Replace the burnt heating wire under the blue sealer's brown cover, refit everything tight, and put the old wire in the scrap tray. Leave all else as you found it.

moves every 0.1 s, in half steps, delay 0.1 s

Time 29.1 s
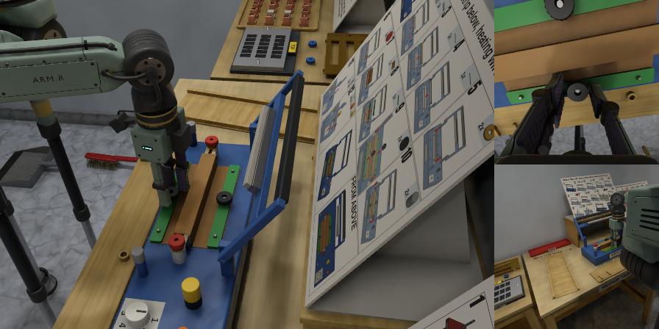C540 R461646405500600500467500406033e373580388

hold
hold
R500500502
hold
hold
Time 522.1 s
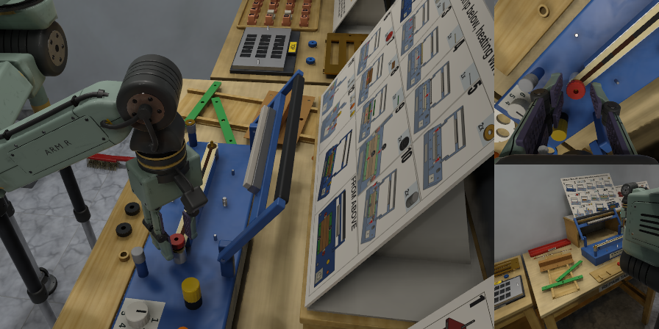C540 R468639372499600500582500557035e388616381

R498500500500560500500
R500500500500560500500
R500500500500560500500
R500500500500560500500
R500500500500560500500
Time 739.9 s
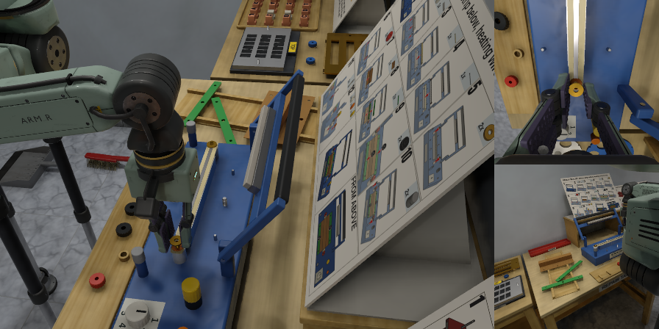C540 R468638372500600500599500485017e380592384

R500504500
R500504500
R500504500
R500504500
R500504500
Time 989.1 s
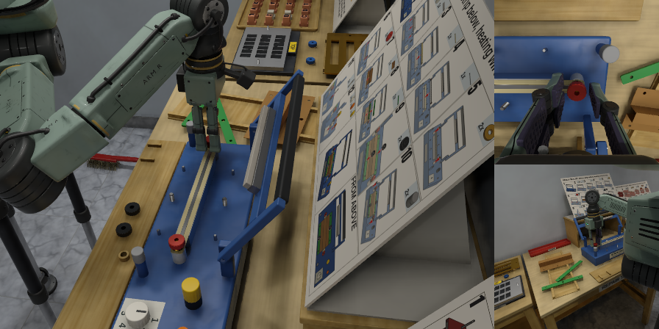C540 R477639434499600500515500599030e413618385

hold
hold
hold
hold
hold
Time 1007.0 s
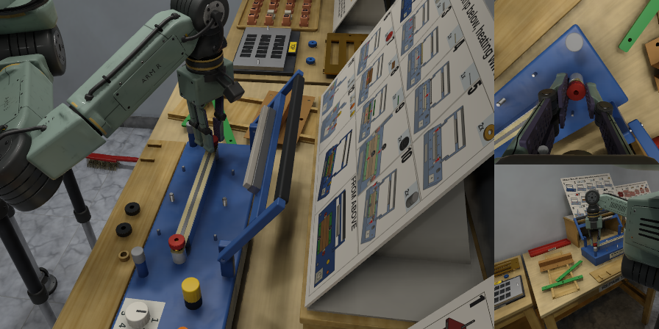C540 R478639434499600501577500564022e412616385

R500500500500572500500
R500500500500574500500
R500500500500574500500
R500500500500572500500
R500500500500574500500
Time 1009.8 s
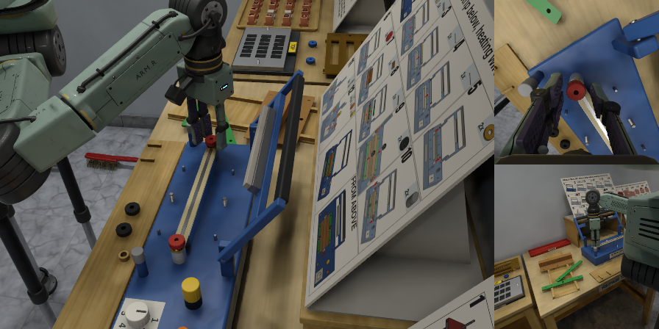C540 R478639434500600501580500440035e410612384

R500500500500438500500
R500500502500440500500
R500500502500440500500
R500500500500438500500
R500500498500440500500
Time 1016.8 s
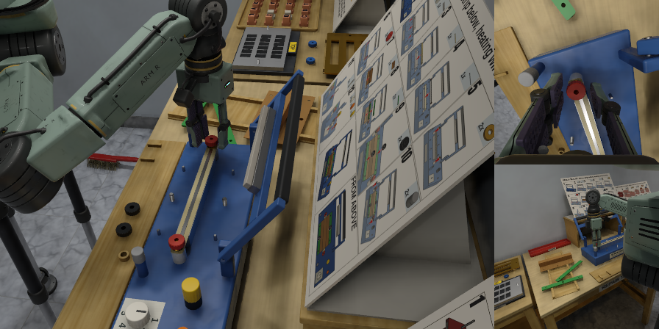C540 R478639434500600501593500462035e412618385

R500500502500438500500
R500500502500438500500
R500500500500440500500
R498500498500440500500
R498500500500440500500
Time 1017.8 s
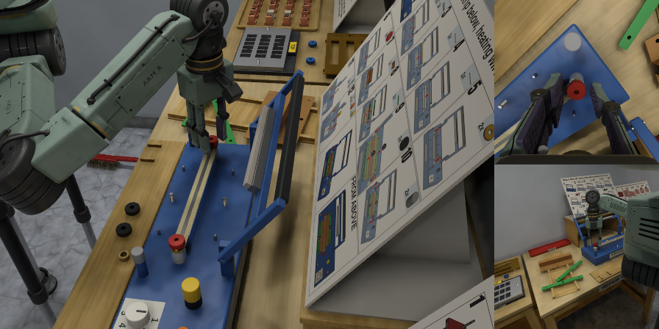C540 R477639434499600501571500570035e413619385

R500500500500438500500
R498500498500440500500
R498500498500440500500
R500500500500454500500
R502500500500478500500
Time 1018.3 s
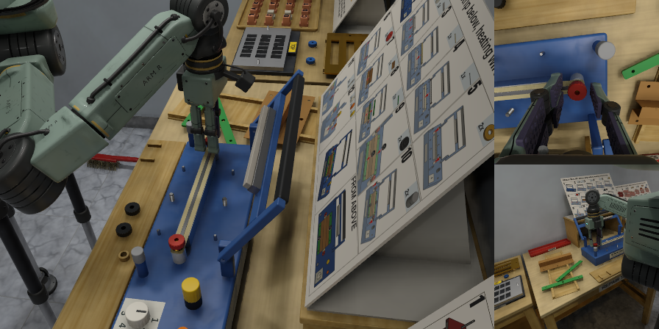C540 R477639434499600500522500598035e413618385

hold
hold
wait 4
R500500502500500500464
hold
hold
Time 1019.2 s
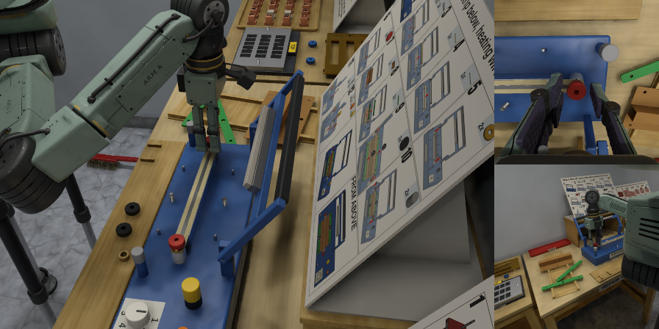C540 R478639434499600500517500599034e414618385

hold
hold
hold
hold
hold
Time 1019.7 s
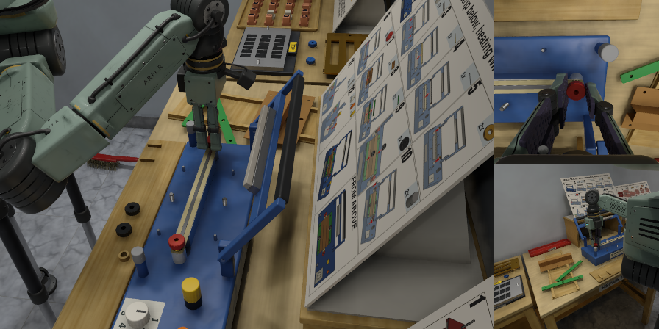C540 R478639434499600500517500599023e414618385

hold
hold
hold
hold
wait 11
R500500500500516500500
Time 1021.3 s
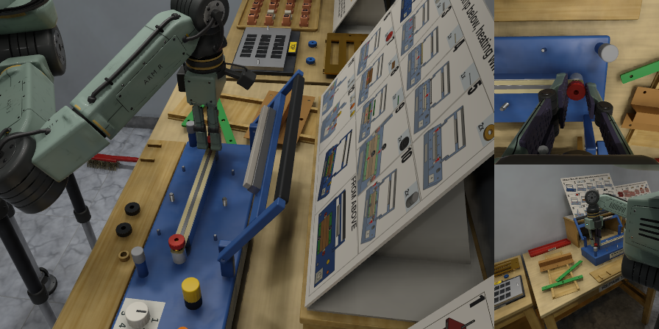C540 R478639434499600500517500599022e414618385

R500500498500546500500
R500500498500568500500
R500500498500574500500
R500500500500574500500
R500500500500574500500
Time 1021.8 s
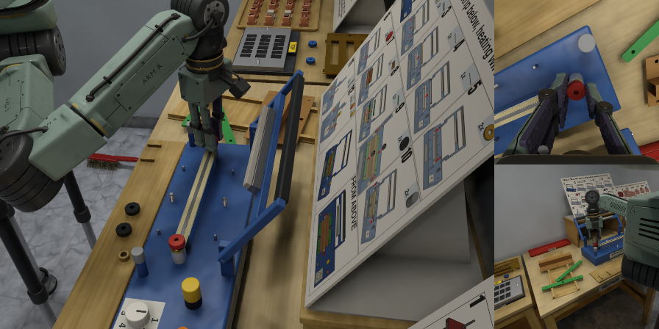C540 R478639434499600501563500578022e413617385

R500500500500572500500
R500500500500574500500
R500500500500574500500
R500500500500572500500
R500500500500572500500
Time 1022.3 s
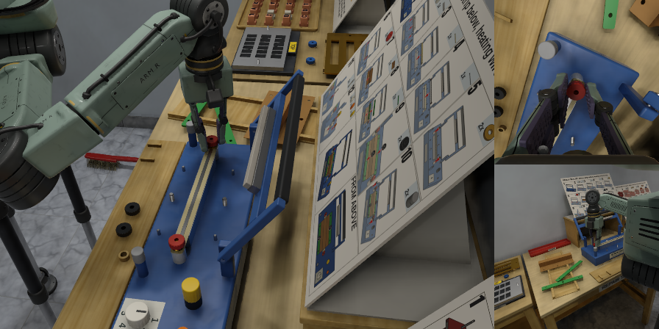C540 R478639434500600501598500519022e412615384

R500500500500572500500
R500500500500572500500
R500500500500574500500
R500500500500572500500
R500500500500556500500
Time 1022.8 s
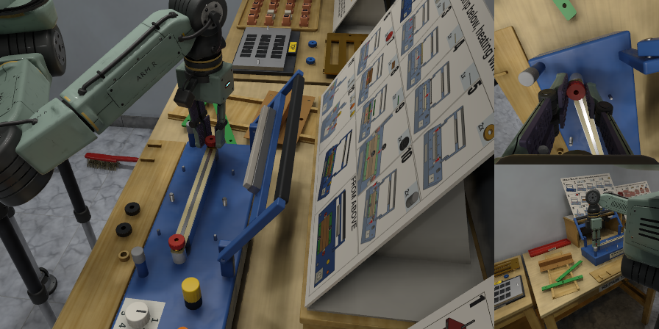C540 R478639434500600501588500453022e410613384

R500500500500530500500
hold
hold
R500500500500500500514
R500500500500500500513
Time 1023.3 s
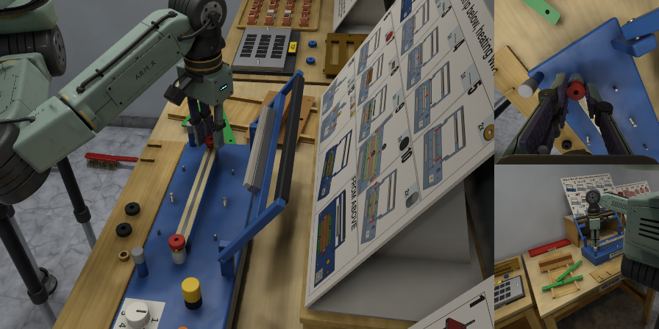C540 R478639434500600501577500436022e409612384

hold
hold
hold
hold
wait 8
R500500500500486500500
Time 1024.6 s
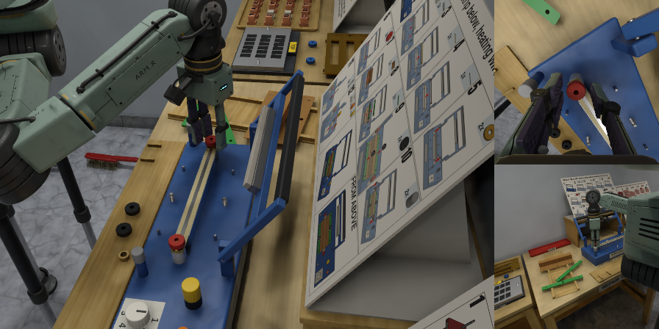C540 R478639434500600501577500436035e409612384

R500500500500462500500
R500500500500444500500
R500500500500440500500
R500500502500438500500
R500500502500440500500
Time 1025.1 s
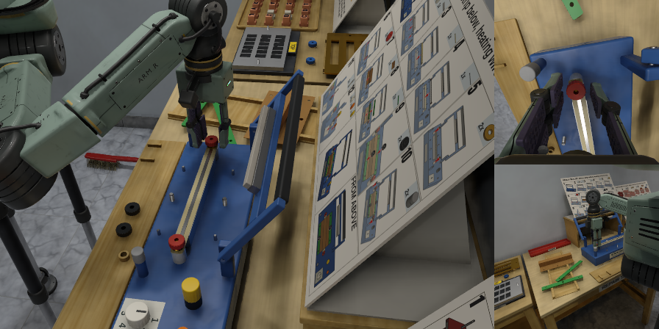C540 R478639434500600501596500473035e411615384

R500500500500440500500
R500500500500440500500
R498500500500438500500
R498500500500452500500
R500500500
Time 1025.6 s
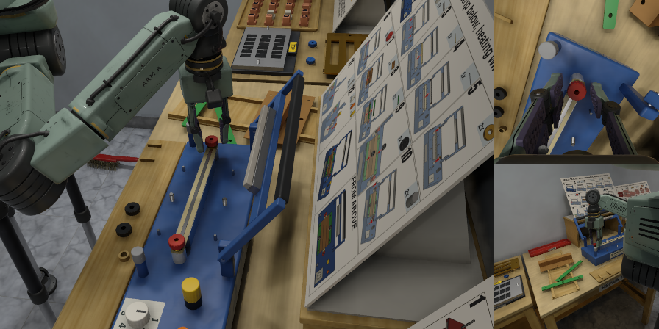C540 R477639434499600501595500530035e413619385

R500500500500496500500
hold
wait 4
R502500500500500500464
hold
hold
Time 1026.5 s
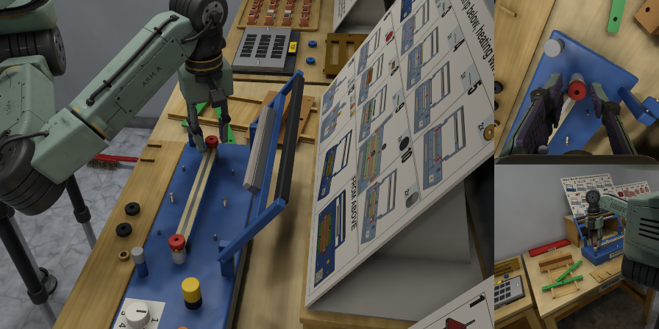C540 R477639434499600501594500534035e413619385

hold
hold
hold
hold
hold
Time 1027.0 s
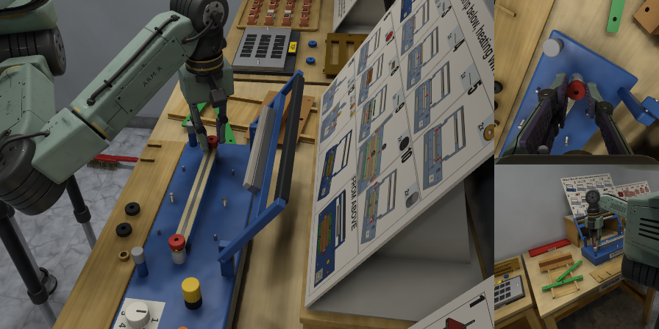C540 R478639434499600501594500534023e413619385

hold
hold
hold
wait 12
R498500500500514500500
R498500500500538500500
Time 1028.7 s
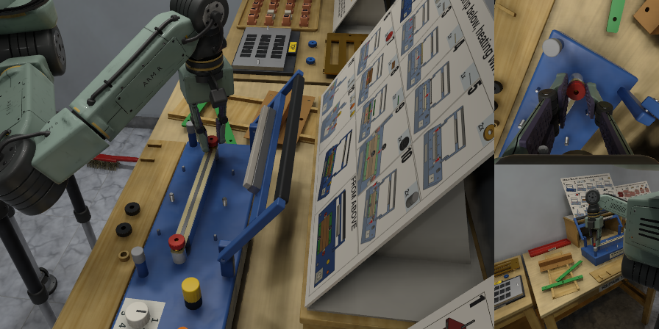C540 R478639434499600501594500534022e413619385

R500500500500556500500
R500500500500562500500
R500500498500560500500
R500500498500562500500
R500500500500562500500
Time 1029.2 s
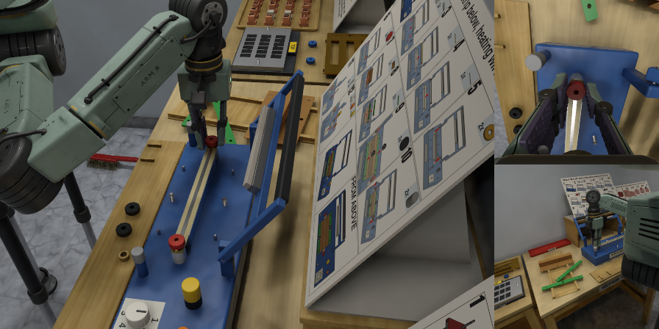C540 R478639434500600502599500487022e412618385

R500500500500562502500
R500500500500560502500
R500500500500546500500
R500500500500524500500
hold
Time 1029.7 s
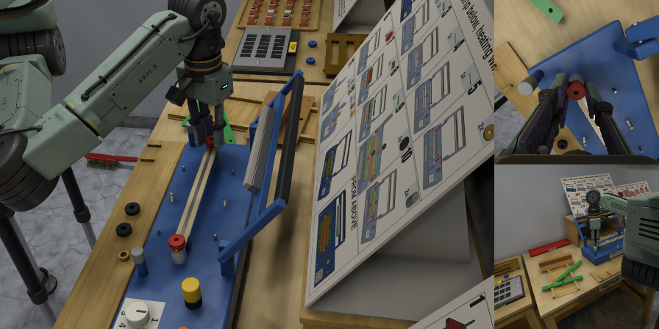C540 R478639434501600501578500438022e411616384

hold
R500500500500498500515e509518504
R500500500500498500513
R500500500500500500500
hold
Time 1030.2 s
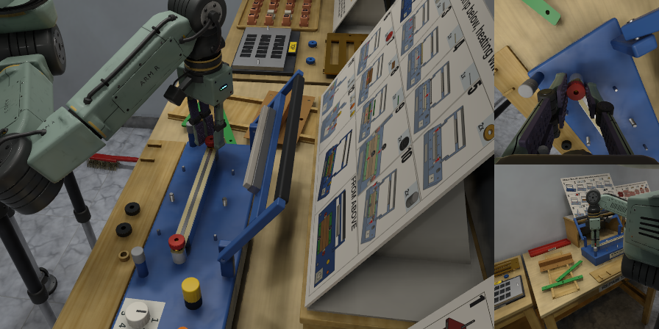C540 R478639434501600501577500436026e412618385

hold
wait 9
R500500500500500500464
hold
hold
hold
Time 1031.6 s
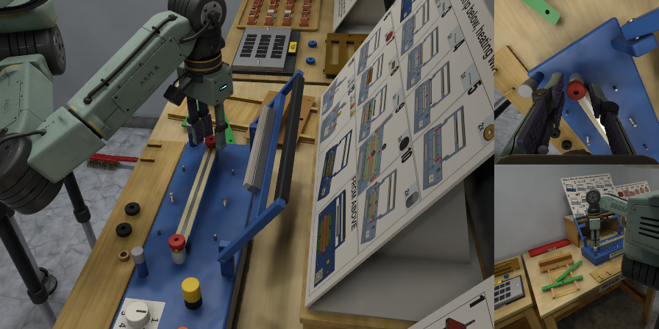C540 R478639434501600501577500436030e412618385

hold
hold
hold
hold
hold
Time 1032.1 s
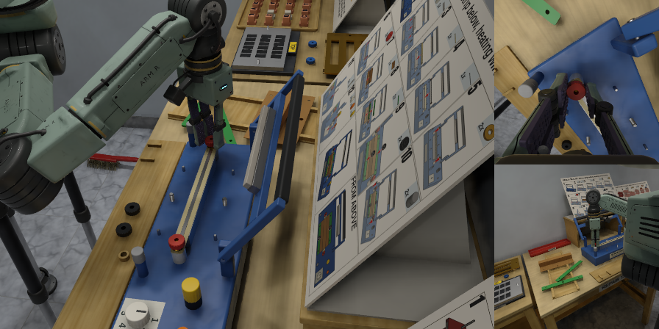C540 R478639434501600501577500436023e412618385

hold
hold
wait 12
R500500500500506500500
R500500500500520500500
R500500500500528500500
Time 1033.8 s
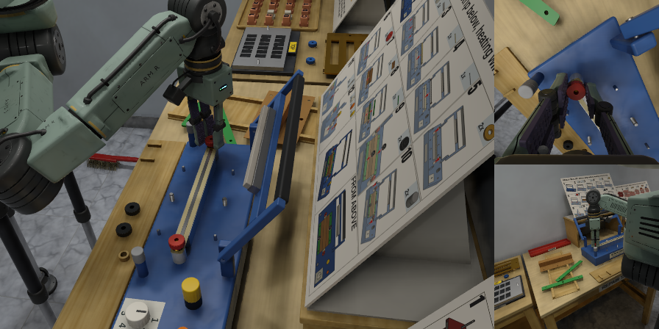C540 R478639434501600501574500433022e412618385

R500500500500530500500
R500500500500530502500
R500500500500530502500
R500500500502530500500
R500500500502530500500
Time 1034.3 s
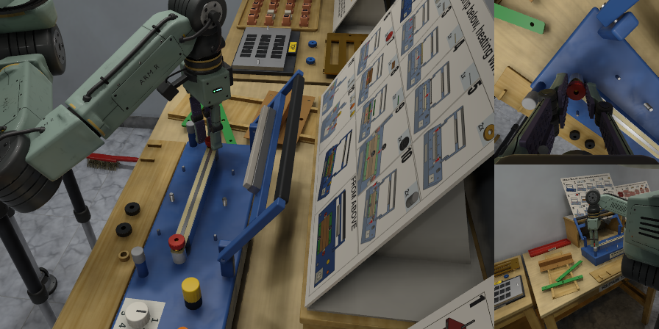C540 R478639434501600501552500415022e412617385

R500500500500530500500
R500500500500530500500
R500500500502530500500
R500500500502530500500
R500500500502530500500
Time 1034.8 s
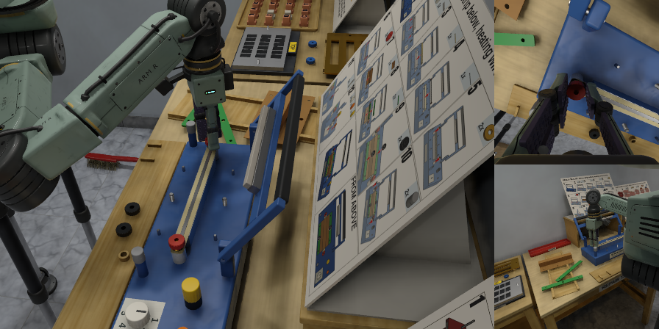C540 R478639434501600501525500403022e411616384

R500500500502530502500
R500500500502532502500
R500500500502532500500
R500500500502530500500
R500500500502528500500
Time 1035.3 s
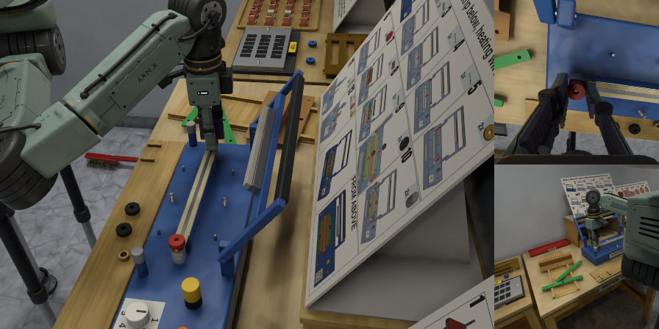C540 R478639434500600501496501400022e411615384

R500500500500522500500
R500500500500512500500
hold
hold
R500500500500504500500
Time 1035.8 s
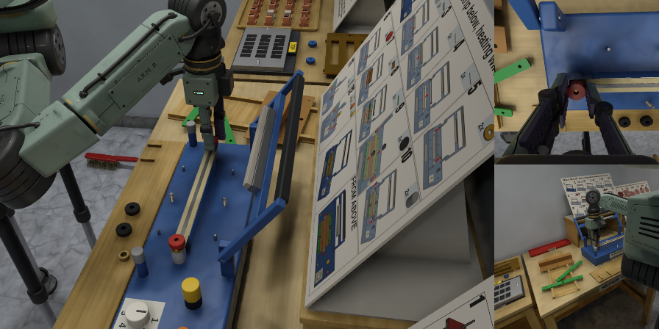C540 R478639434500600501482501402022e411614384

R500500500502532500500
R500500500502560500500
R500500500502574500500
R500500500502578500500
R500500500502576500500
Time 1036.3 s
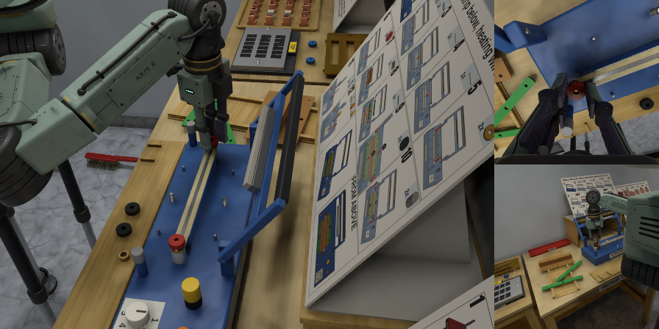C540 R477639434500600501441501419022e410613384

R500500500502576500500
R500500500500578500500
R500500500500578500500
R500500500502576500500
R500500500502574500500
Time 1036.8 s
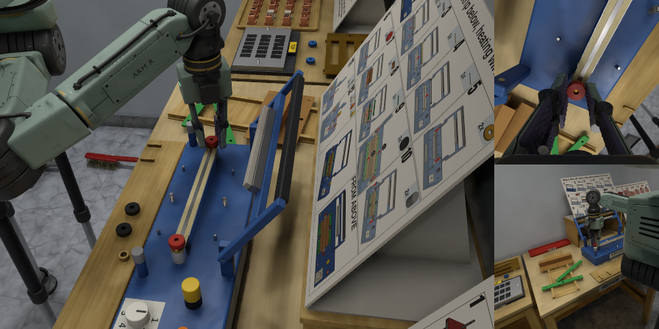C540 R477639434501600501402501479022e408610384

R500500500500576502500
R500500500500572502500
R500500500500544500500
hold
hold
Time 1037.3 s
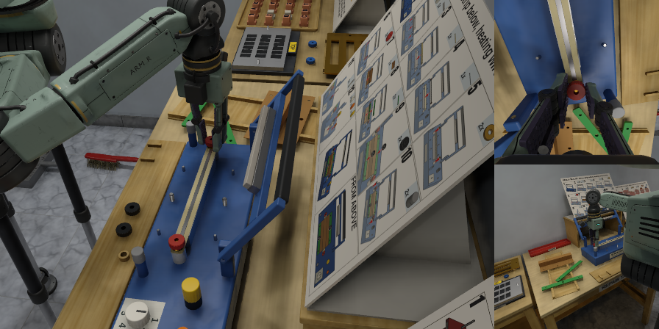C540 R477639434501600501406501534022e407606383

R500500500500500500515
R500500500500500500513
hold
hold
hold
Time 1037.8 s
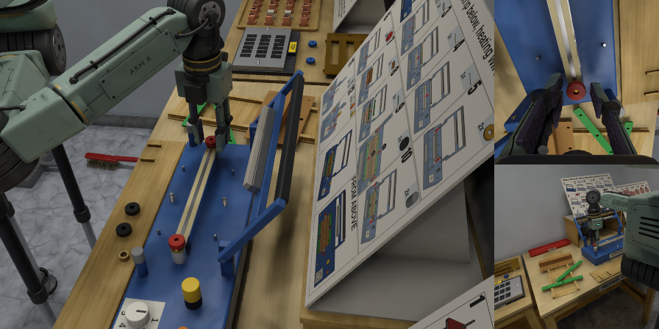C540 R477639434501600501406501534035e407606383

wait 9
R500500500500486500500
R500500500500462500500
R500500500500444500500
R500500500500440500500
R502500500500440498500
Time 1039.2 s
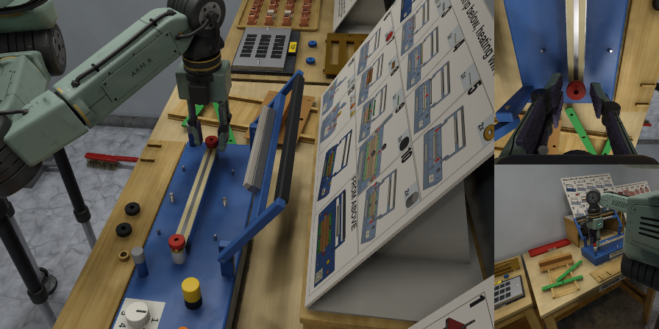C540 R477639434501600501400501509035e408609384

R502500500498440498500
R500500500498440500500
R500500500500438500500
R500500500500438500500
R500500500500438500500
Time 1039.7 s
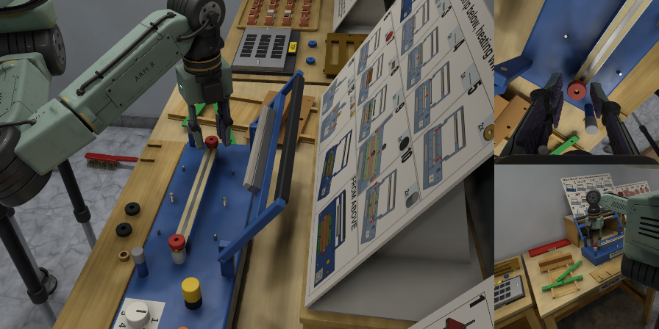C540 R478639434501600501412502453035e410614384

R500500500498440500500
R500500500498442500500
R500500500500440500500
R500500500500438500500
R500500500500438500500
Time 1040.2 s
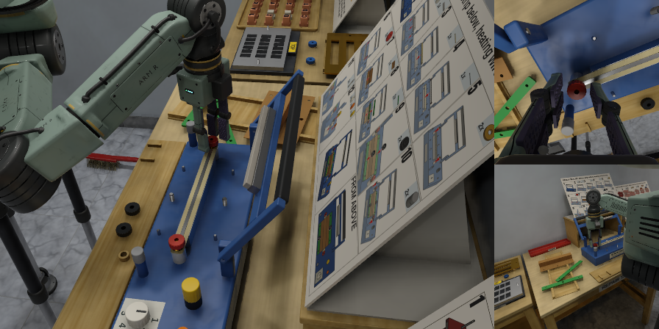C540 R477639434501600501452502412035e412618385

R500500500500438498500
R500502500500440498500
R500500500498440500500
R500500500498440500500
R500500500500440500500
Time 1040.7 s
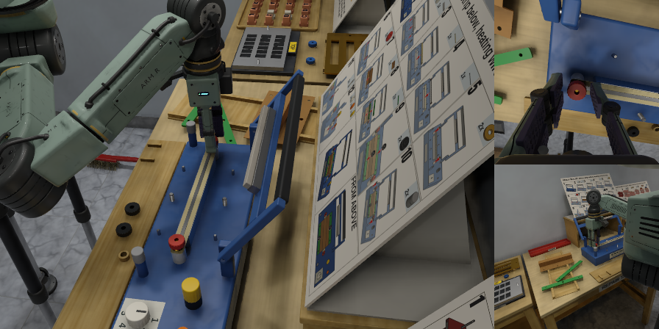C540 R477639434501600502509502400035e413620385

R500500498500440500500
R500500498500440500500
R500500500500440500500
R500500502498440498500
R500500502498440498500
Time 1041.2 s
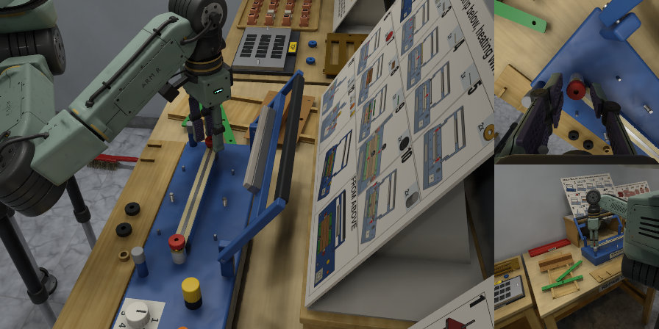C540 R478639434500600502561501421035e413620385

R500500500500438500500
R500500498500438500500
R500500500500454500500
R498500500500480500500
R500500500
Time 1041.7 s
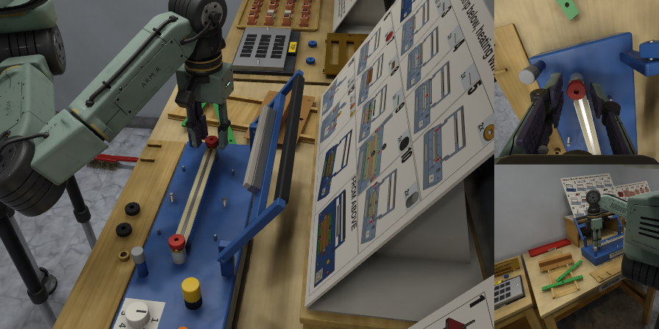C540 R477639434500600501593500464035e413620385

R500500500500500500500
hold
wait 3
R500500502500500500464
hold
R500500500
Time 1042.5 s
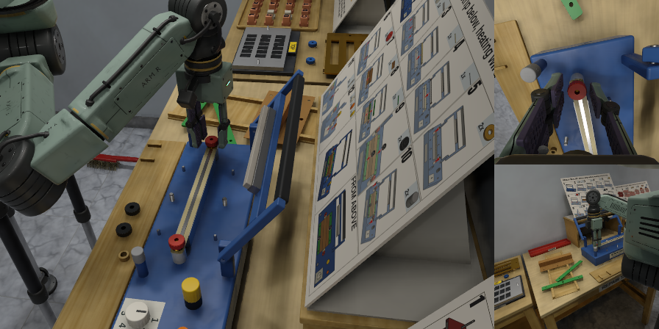C540 R477639434500600501594500466032e413620385

hold
hold
hold
R500500500
hold
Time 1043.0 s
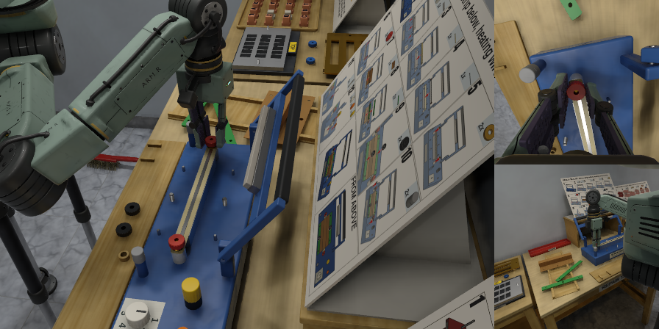C540 R478639434500600501594500466023e413620385

hold
hold
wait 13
R500500500500518500500
R500500500500550500500
R500500500500570500500
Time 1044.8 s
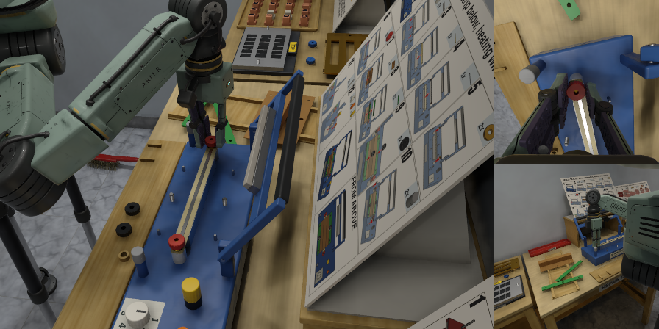C540 R478639434500600501592500461022e413620385

R500500500500576500500
R500500500502578502500
R500500500502580502500
R500500500502580502500
R500500500502580500500
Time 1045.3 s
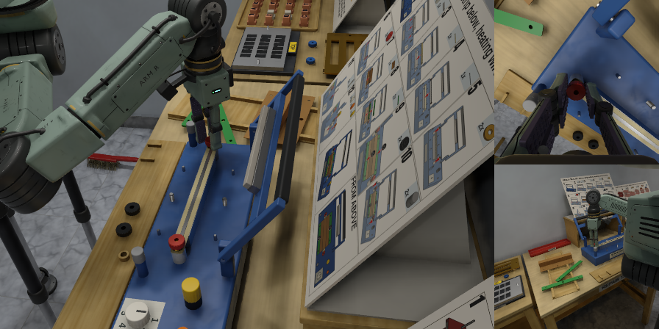C540 R478639434501600501544501410022e412617385

R500500500502580500500
R500500500502576502500
R500500500502578502500
R498500500502580500500
R498500500502580500500
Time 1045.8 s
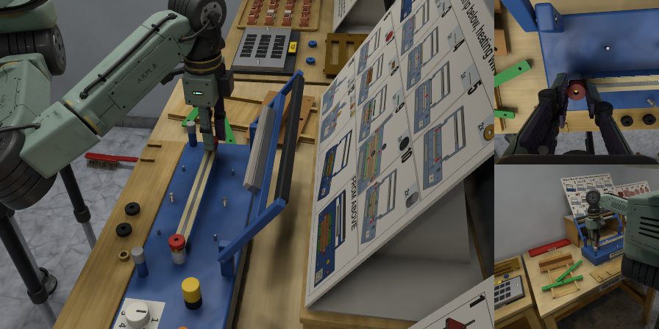C540 R478639434500600501472501404022e411615384

R500500500502578500500
R500500500502578500500
R500500500502580500500
R500500500502582500500
R500500500500580500500
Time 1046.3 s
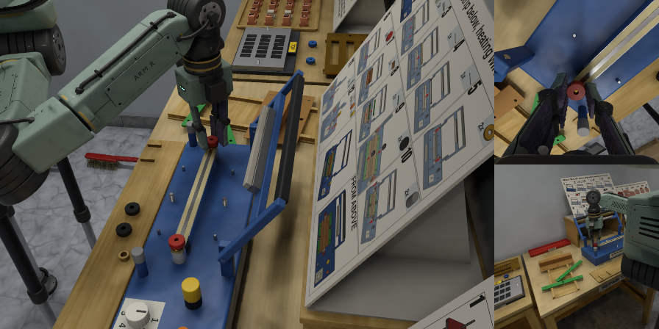C540 R477639434501600501414501449022e409612384

R500500500500568500500
R500500500500546500500
R498500498500532500500
R500500500500530500500
R500500500500498500500
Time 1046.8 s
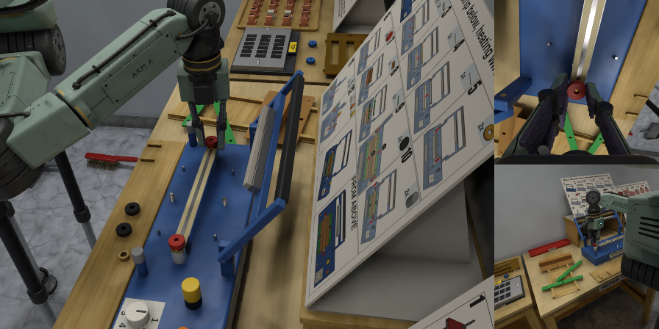C540 R477639434501600501400501498023e408609384

hold
R500500500500494500500
hold
hold
R500500500500500500515
R500500500500500500513
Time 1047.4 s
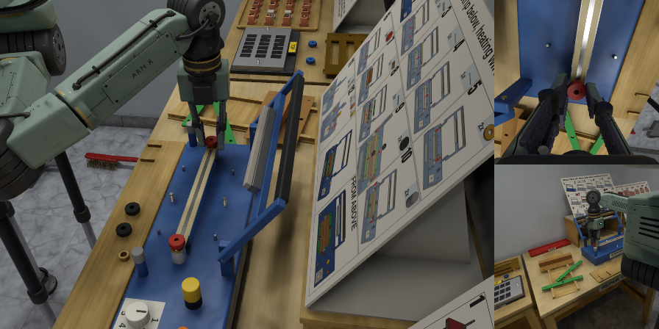C540 R477639434501600501400501499022e408610384

hold
hold
hold
hold
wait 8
R500500500500492500500
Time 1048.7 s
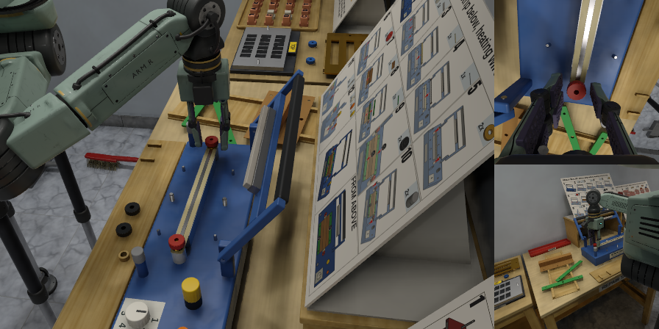C540 R477639434501600501400501499035e408610384

R500500500500470500500
R500500500500448500500
R500500500500440500500
R500500500500438500500
R502500500500438498500
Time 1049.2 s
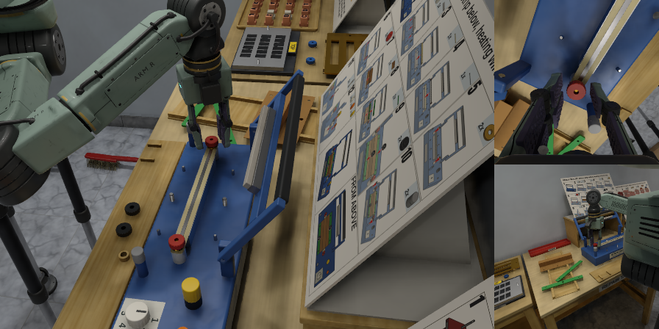C540 R477639434501600502408501461035e409612384

R500500500498440498500
R500500500498440500500
R500500500500438500500
R500500500500448500500
R500500500500472500500
